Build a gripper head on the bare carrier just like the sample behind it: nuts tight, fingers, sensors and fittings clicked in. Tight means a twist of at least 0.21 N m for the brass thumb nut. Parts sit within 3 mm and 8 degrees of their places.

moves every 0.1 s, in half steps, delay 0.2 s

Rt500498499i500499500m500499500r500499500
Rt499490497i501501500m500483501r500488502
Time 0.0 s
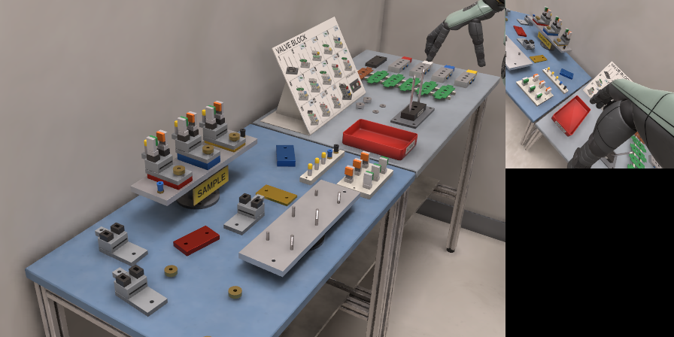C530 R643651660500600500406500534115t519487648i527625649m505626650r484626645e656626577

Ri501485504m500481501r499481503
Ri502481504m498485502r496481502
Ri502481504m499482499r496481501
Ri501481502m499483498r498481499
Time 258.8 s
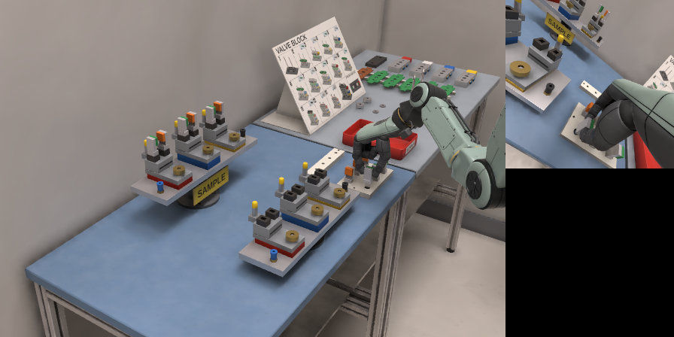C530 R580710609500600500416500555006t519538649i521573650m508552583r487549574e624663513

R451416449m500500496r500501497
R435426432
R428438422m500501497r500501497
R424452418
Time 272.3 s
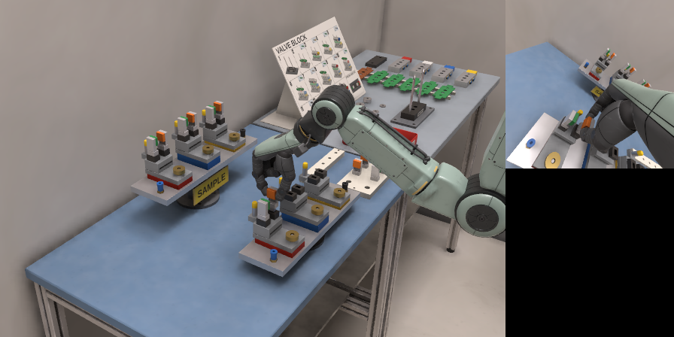C530 R514685540500600500419500559006t519539648i521575649m508554576r486552567e613664495

R500508500
R502508499
R500510500
R500508500
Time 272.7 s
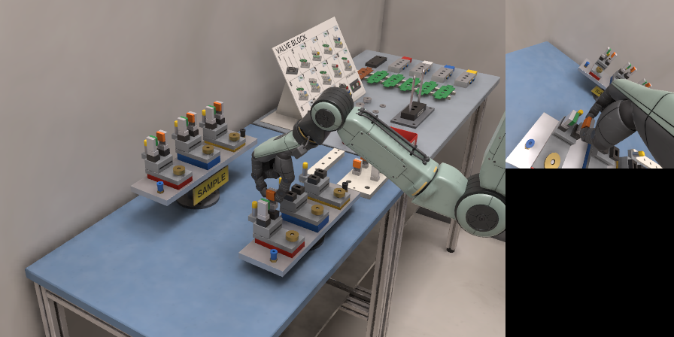C530 R514687540500600500419500559006t519539648i521575649m508554576r486552567e613664495

R500506500
hold
hold
hold
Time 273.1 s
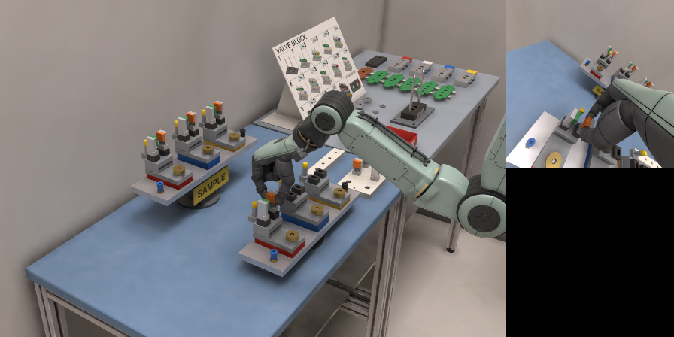C530 R514688540500600500419500559006t519539648i521575649m508554576r486552567e614664495

Rt503525491i504476491m500500501r500499501
R500502500t505533486i506469486
Ri506468486
R500504500t505533486i506467486
Rm500500499
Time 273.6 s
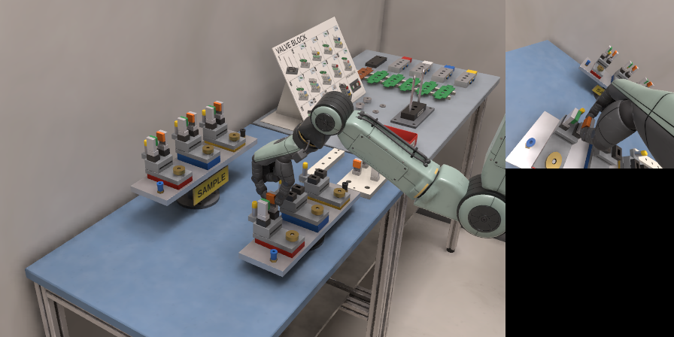C530 R514689540500600500419500559005t520540648i521574649m508554576r486551568e614664495

R500506500
R500508500
R500510500
R500512500
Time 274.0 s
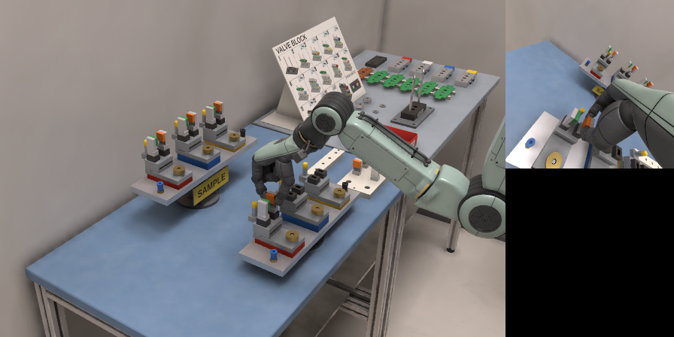C530 R514689540500600500419500559005t520540648i522574650m508554576r486551568e614664495

R500514500
R500516500
R500520500
R502522499
R500524500
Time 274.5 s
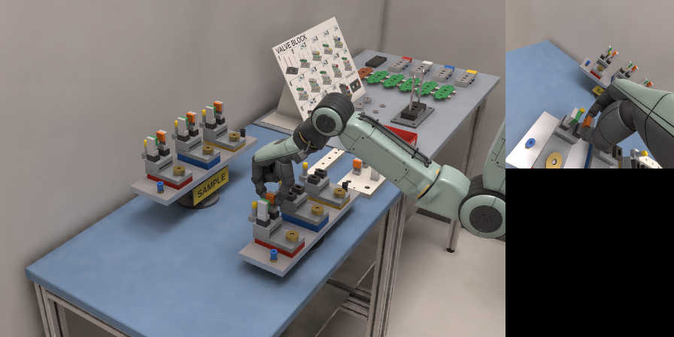C530 R513689540499600500419499559005t520540648i522574650m508554575r486551568e614664495

hold
R498502501499500498500
hold
hold
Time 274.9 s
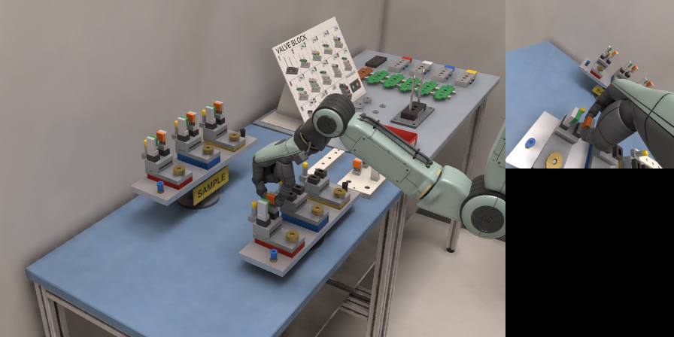C530 R514689540499600500419499559005t519540648i522574649m508554575r486551568e614665495

hold
hold
hold
R499504498499500498500t503523492i503479492
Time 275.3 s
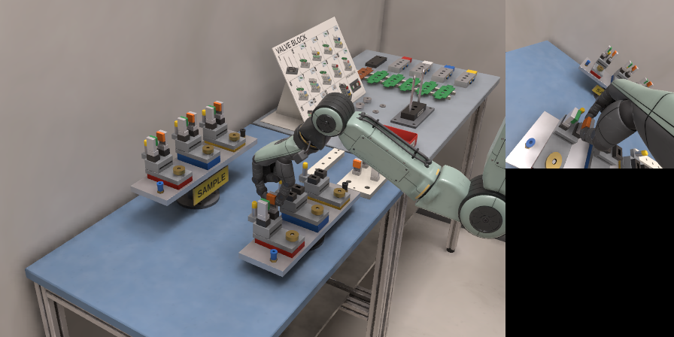C530 R514689540499600500419499559005t519539648i522573650m508554575r486551568e614665495

R499502498t501506499i501495499
Rt500499500i500501500
R500500500
Rt500500499
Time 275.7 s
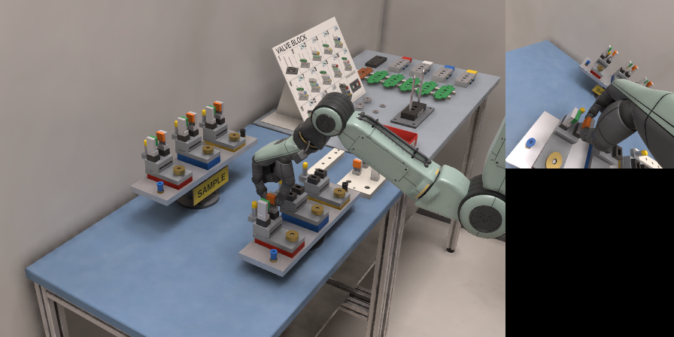C530 R514689540500600500419500559006t519539648i522574650m508554575r486551568e614665495

R500496500t500499500i500500499
R500482500t500497500i499503500
R504466503t501494500i499506500m500499505r500498504
R518464518i498506500m500498508r501497507
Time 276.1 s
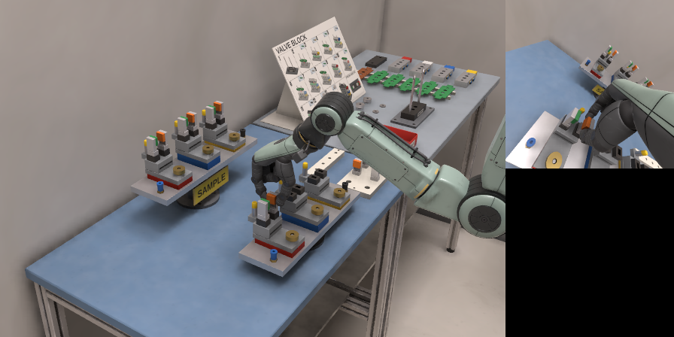C530 R514689540500600500419500559009t519537648i522576650m508554575r486551568e614665495

R536472540t501497500i499503500m500499510r501497508
R558488564i499500500m500499508r501499507
R574504581m500500503r500500505
R581514586500498500500m500500503
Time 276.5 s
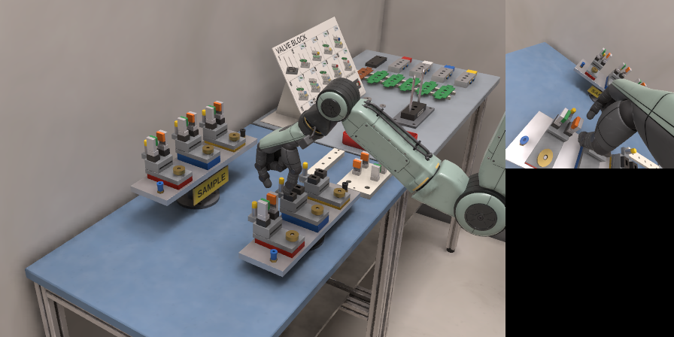C530 R518682544500600500419500559017t520531648i520582650m508552583r487548574e613664496

R585516589m500500503
R583518590r500500501
R582522588501500497500m500501502
R581522586
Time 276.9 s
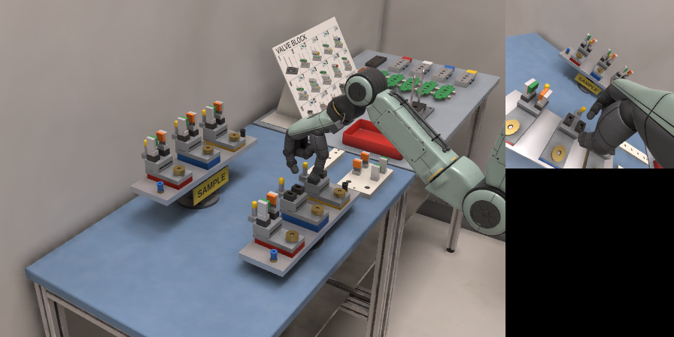C530 R535684563499600499418500558016t520531648i520581650m508552588r487548579e619665497

R582524588
R582526588502498499500
R582526588
R581528586
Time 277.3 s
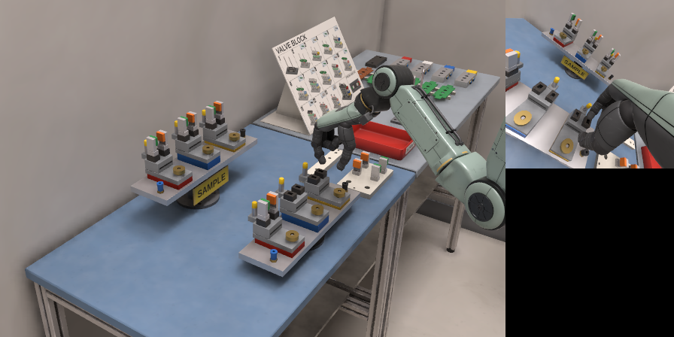C530 R553689582500600499418500557017t520531648i520581650m508552590r487548580e621665501

R579530587
R578534586
R576538582502498499500
R568542570
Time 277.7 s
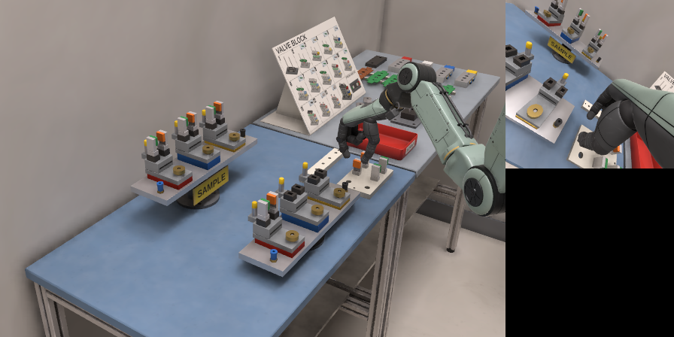C530 R571695602499600499417500556017t520531648i520581650m508553590r487548580e622663510

R555544557
R531550533
R512554514
R501544502
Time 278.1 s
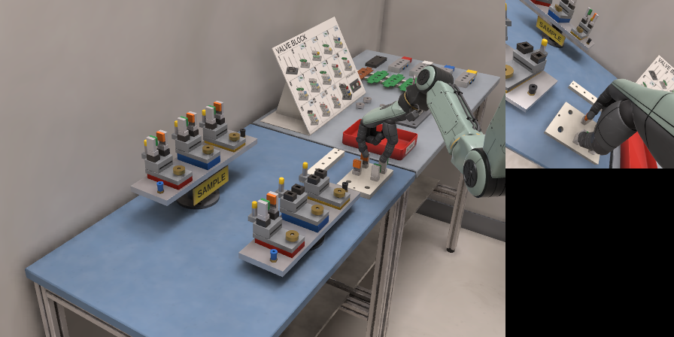C530 R586704618499600499417500555017t520531648i520581650m508553590r487548580e625660521

R499532498
R499516498
hold
hold
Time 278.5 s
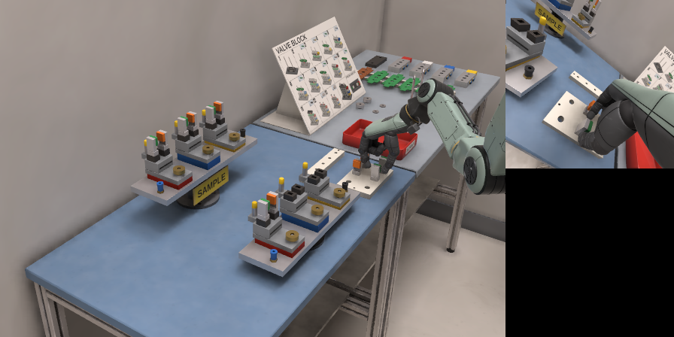C530 R587714619500600500417500556017t520531648i520581650m508553590r487548580e625660522

R499500498500498500500t499502500i500498500
R499502498t500506500i501494500
R500502500500498500500t500509500i501491500
Rt500510500i501490500
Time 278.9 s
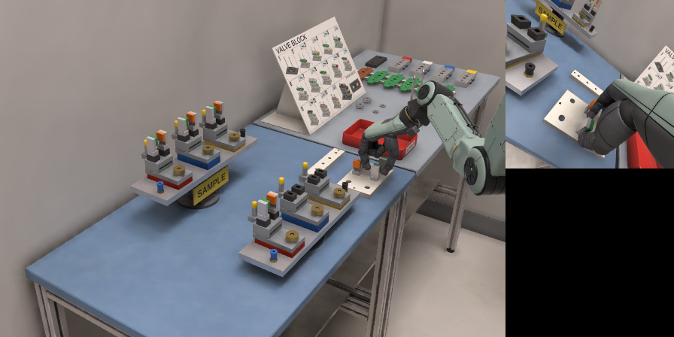C530 R587715619500600500417500555016t520531648i520581650m508553590r487548580e625660521

Rt500501500i500499500m500500499
R500502500t501506498i501493498m500500497r500501498
R500502500t501513495i502487495m500499496r500500496
R500496500t501515495i502485495m500500496
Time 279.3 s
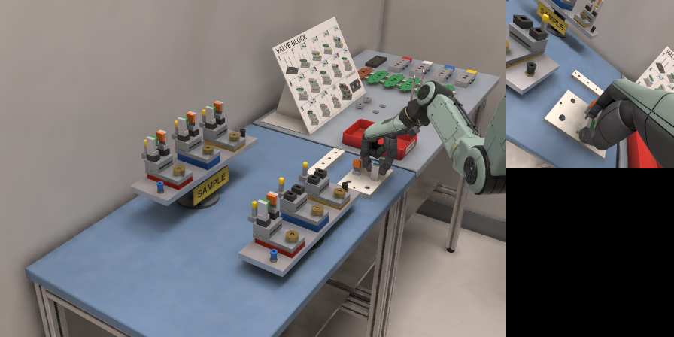C530 R587715619500600500416500554008t520537649i521575651m508553590r487548580e625660522

R500480500t502517495i503483494m500500496r500500496
R499460498i503484495m500500496r500500497
R492436493m500500496r500500497
R482418482m500500496r500501497
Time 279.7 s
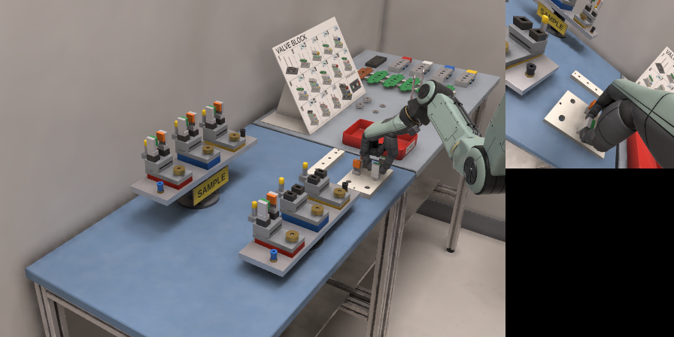C530 R587713619500600500416500554006t519538648i521574650m508553585r487548575e625660522

R462412461499500498500
R440414441m500500496r500501497
R423428425
R414442416m500501497r500501497
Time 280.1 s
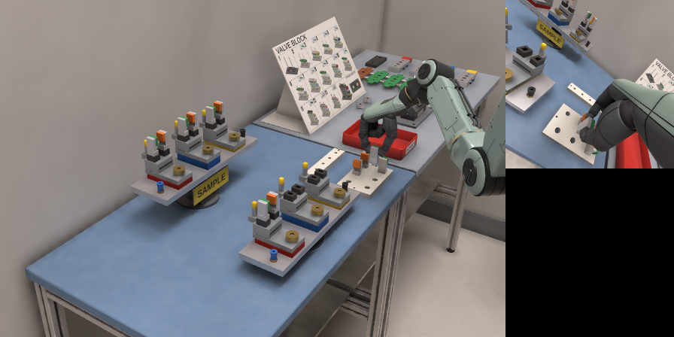C530 R583697615500600501416500555006t520538648i522574650m508553580r487549572e624661520

R411456411498502501500
R408466410
R407476408m500501499r500501499
R407480408
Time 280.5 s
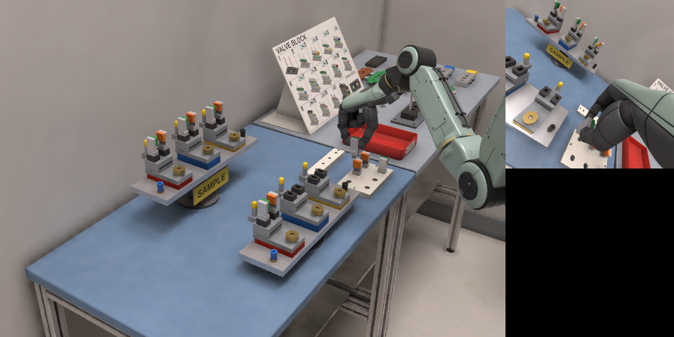C530 R565683598500600501417500555006t520539648i522574650m508554577r487550568e620663512

R406486407
R408490410
R416498417
R425502426
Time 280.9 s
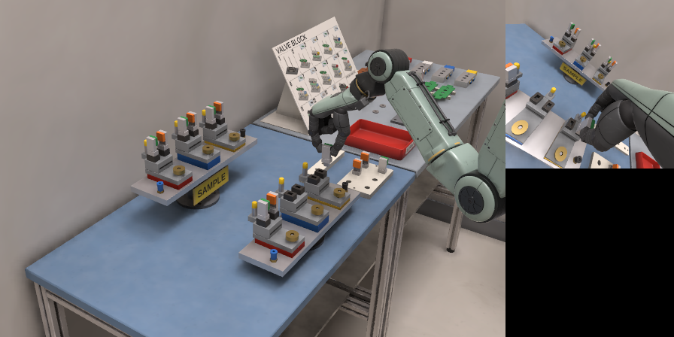C530 R545679577501600500417500556007t520539648i522574650m508555576r487551568e617664504

R439508439
R453512452
R472518472
R487522489
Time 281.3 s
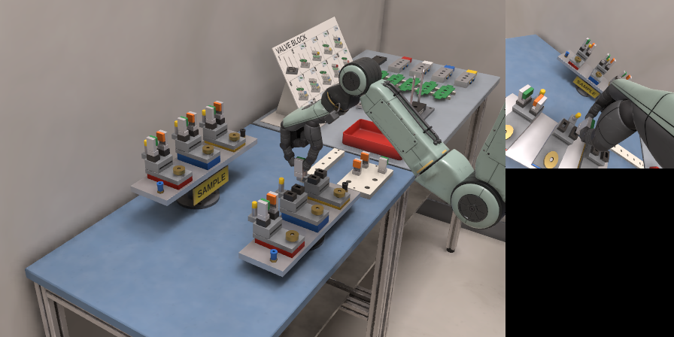C530 R528679561501600500417500556007t520539648i522574650m508555576r487551568e614664501

R496514497500502500500
hold
R500500500501500502500
hold
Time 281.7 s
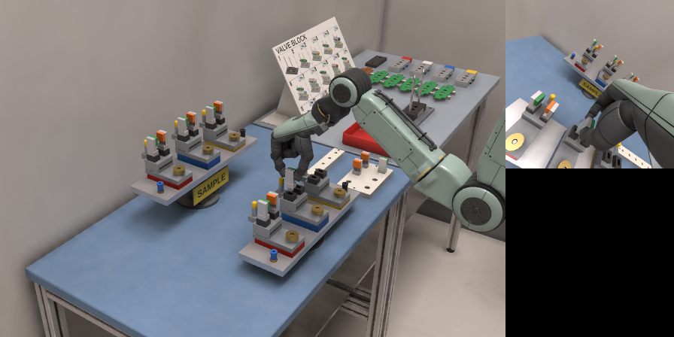C530 R524683557501600500417501556007t520539648i522574650m508555576r487551568e614664499

hold
hold
R501502497498506501500
R502504495498510501500
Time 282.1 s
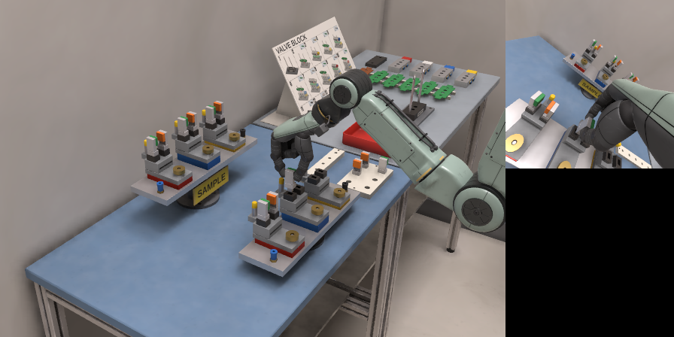C530 R524683557500600500417500556007t520539648i522574650m508555576r487551568e614664499

R500504496
R500504500t504516495
R499504503
R499506503
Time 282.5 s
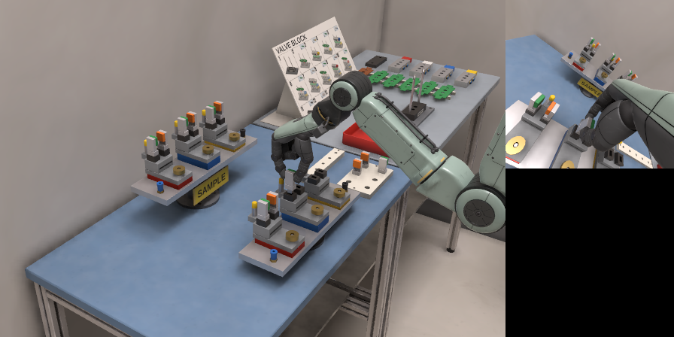C530 R524684556500600500420500560007t520539648i522574650m508555576r487551568e615664498

R499506503
R500508500
R501512497
R501516497
